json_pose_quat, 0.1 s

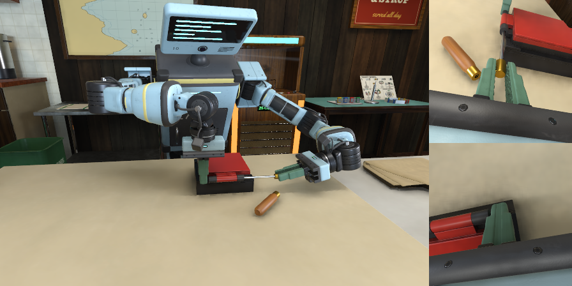R 560 -65 58, 0 -1 -100, -11 -99 1, 0. L 584 163 57, -10 -96 -25, -99 11 0, 15. Base. Camera 1166 -177 373, -92 22 -32, 23 97 0
{"right": {"position": [0.560, -0.065, 0.058], "rotation": [0.003, 0.999, -0.054, -0.002], "gripper": 0.000}, "left": {"position": [0.584, 0.163, 0.057], "rotation": [0.454, 0.528, -0.590, 0.409], "gripper": 0.015}, "base": [0.000, 0.000, 0.000]}

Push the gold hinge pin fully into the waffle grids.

{"right": {"position": [0.560, -0.064, 0.058], "rotation": [0.002, 0.999, -0.054, -0.001]}, "left": {"position": [0.583, 0.159, 0.057], "gripper": 0.000}}
